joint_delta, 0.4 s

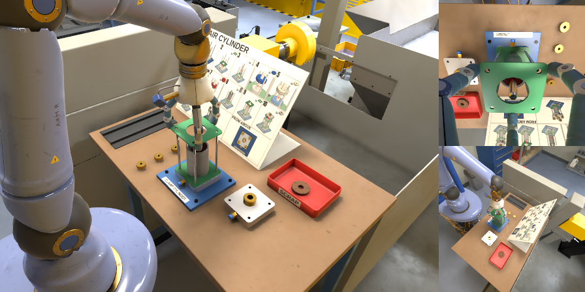R joints 1 5 11 112 -1 63 -44, 424 60 179, 0 0 -100, 58 82 0, 105, tips 0 -59 147, 55 32 146, -51 31 147. Torso joints 503. Base. Camera 1 -407 646, 57 52 -64, 69 -72 3

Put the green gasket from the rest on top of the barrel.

R499504500497499499502485t500506500i494494500m504497500
